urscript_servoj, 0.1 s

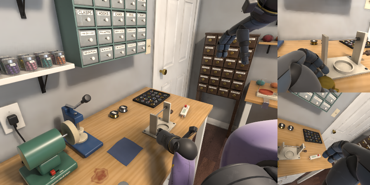R joints 134 -2 -71 81 -93 109 -97, 409 69 1284, 0 0 -100, 100 0 0, 83, tips 17 -11 104, 26 92 107, 7 92 107. L joints 11 12 -17 131 -15 -76 81, 510 204 909, 58 -40 -71, -66 -74 -12, 34, tips 20 -14 106, 26 -63 107, 7 -63 107. Torso joints 305. Camera -20 408 1377, 90 -12 -41, -14 -99 0
servoj([2.3464, -0.0346, -1.2344, 1.4221, -1.6239, 1.9036, -1.6938]) # right
rq_move(0) # right
set_thumb([0.017, -0.011, 0.104]) # right
set_index([0.026, 0.092, 0.107]) # right
set_middle([0.007, 0.092, 0.107]) # right
servoj([0.1863, 0.2177, -0.2968, 2.2859, -0.2614, -1.3307, 1.4062]) # left
rq_move(151) # left
set_thumb([0.020, -0.014, 0.106]) # left
set_index([0.026, -0.063, 0.107]) # left
set_middle([0.007, -0.063, 0.107]) # left
set_torso([0.305])

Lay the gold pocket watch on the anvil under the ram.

servoj([0.2106, 0.2111, -0.2916, 2.3049, -0.2495, -1.3705, 1.3884]) # left
rq_move(198) # left
set_thumb([0.018, -0.033, 0.102]) # left
set_index([0.026, -0.050, 0.103]) # left
set_middle([0.007, -0.055, 0.105]) # left
